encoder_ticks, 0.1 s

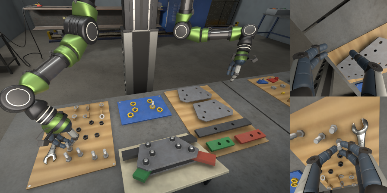R joints 35 25 52 37 -93 65, 522 -451 45, 0 0 -100, -25 -97 0, 3, tips 0 -11 146, 12 13 147, -12 7 146. L joints 51 -6 106 40 -96 99, 354 450 132, 0 0 -100, 82 -57 0, 55, tips 0 37 146, 12 -36 146, -12 -36 146. Torso joints 822. Base. Camera 890 -260 537, -74 24 -63, 28 96 4
2450,2331,2639,2470,992,2792,3,0,-11,146,12,13,147,-12,7,146,2633,1985,3254,2503,959,3179,55,0,37,146,12,-36,146,-12,-36,146,822,0,0,2048

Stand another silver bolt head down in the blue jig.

2450,2328,2651,2471,984,2797,0,0,-6,144,12,8,146,-12,7,146,2633,1985,3254,2503,959,3179,55,0,36,146,12,-36,146,-12,-36,146,822,0,0,2048
